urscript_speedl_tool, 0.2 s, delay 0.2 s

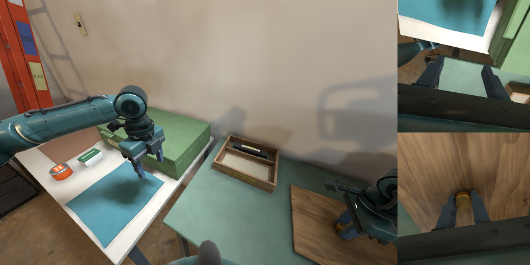R 426 453 163, 0 100 0, 46 0 89, 26. L -148 319 282, 0 100 0, 49 0 87, 65. Base. Camera 482, 0 56 83, 100 0 0

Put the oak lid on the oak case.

speedl(in_tool([-0.001, 0.004, -0.133, 0.00, 0.00, 0.00]), a=5) # right
rq_move(255) # right
speedl(in_tool([0.000, 0.000, 0.000, 0.00, 0.00, 0.00]), a=5) # left
rq_move(103) # left
set_base([0.000, 0.000, 0.00])
